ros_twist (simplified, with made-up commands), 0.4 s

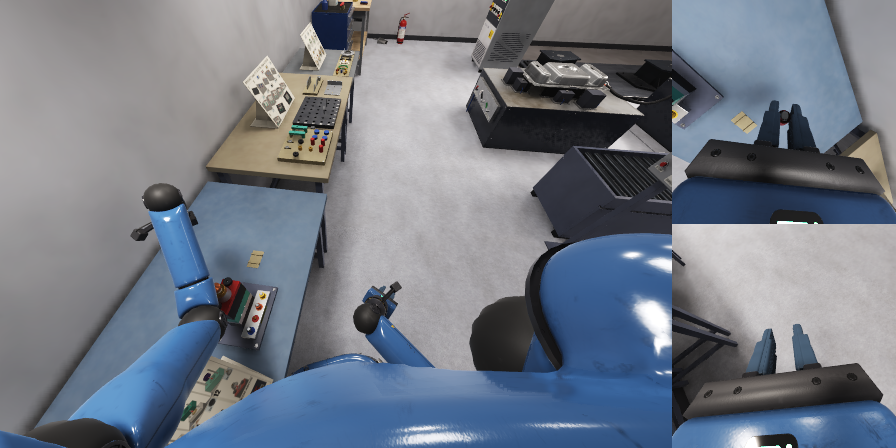R 328 -260 859, 43 -56 -71, -79 -61 0, 26. L 605 359 1037, 19 27 -94, 89 36 29, 16. Base. Camera 102 -17 1646, 58 -14 -80, -24 -97 0

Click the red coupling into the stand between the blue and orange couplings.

right_twist: {linear: {x: 0.000, y: 0.000, z: 0.000}, angular: {x: 0.00, y: 0.00, z: 0.00}}
right_gripper: {position: 0.026}
left_twist: {linear: {x: -0.070, y: -0.257, z: -0.026}, angular: {x: 0.12, y: -0.11, z: -0.57}}
left_gripper: {position: 0.000}
cmd_vel: {linear: {x: 0.000, y: 0.000}, angular: {z: 0.000}}
